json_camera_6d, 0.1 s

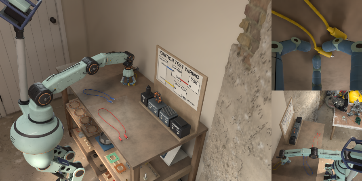R -61 -54 2213, -1 81 58, 7 58 -81, 25, tips 0 -21 133, 18 10 132, -18 10 133. Base. Camera 1258, 1 -81 -59
{"arm": {"position": [-0.061, -0.054, 2.213], "rotation": [0.998, -0.030, 0.062, 0.068, 0.583, -0.810], "gripper": 0.025, "thumb": [0.000, -0.021, 0.133], "index": [0.018, 0.010, 0.132], "middle": [-0.018, 0.010, 0.133]}, "base": [0.000, 0.000, 0.000]}

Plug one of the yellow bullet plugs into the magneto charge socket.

{"arm": {"position": [-0.061, -0.054, 2.213], "rotation": [0.998, -0.029, 0.062, 0.068, 0.583, -0.810], "gripper": 0.025, "thumb": [0.000, -0.021, 0.133], "index": [0.017, 0.010, 0.133], "middle": [-0.017, 0.010, 0.133]}, "base": [0.000, 0.000, 0.000]}
